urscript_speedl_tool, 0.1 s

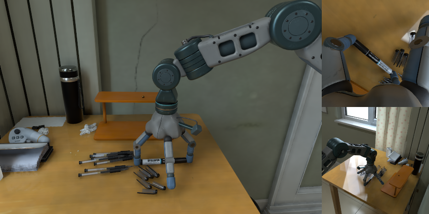R 23 406 556, 0 100 0, -99 0 -12, 135, tips 0 -76 157, 124 0 138, 0 78 157, -124 0 138. Camera 422, 1 39 92, 100 -3 0

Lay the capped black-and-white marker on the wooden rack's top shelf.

speedl(in_tool([0.000, 0.000, 0.000, 0.00, 0.00, 0.00]), a=5)
rq_move(67)
set_thumb([0.000, 0.131, -0.007])
set_index([-0.032, 0.000, 0.026])
set_middle([0.000, -0.205, -0.028])
set_ring([0.031, 0.000, 0.026])
